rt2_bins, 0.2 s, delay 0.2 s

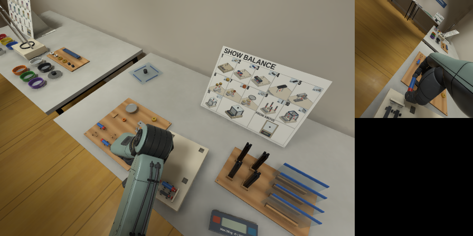R 347 365 97, 0 0 -100, -36 93 0, 29, tips 19 23 149, 19 87 150, 8 54 76, -14 51 67. Base. Camera 347 68 661, 34 50 -79, 80 -60 -3

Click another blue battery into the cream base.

0 135 105 128 128 128 130 225 128 128 128 128 128 128 128 128 128 128 128 128 128 128 128
